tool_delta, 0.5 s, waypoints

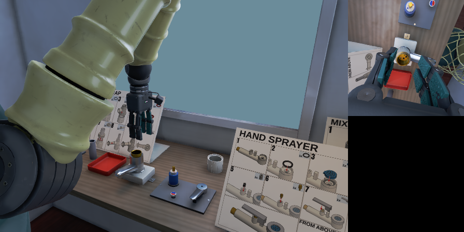R -118 357 827, 0 100 0, -52 0 -85, 46. Base. Camera 556, 0 34 94, 100 -1 0

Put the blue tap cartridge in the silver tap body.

R624476588500500429500 B500500500
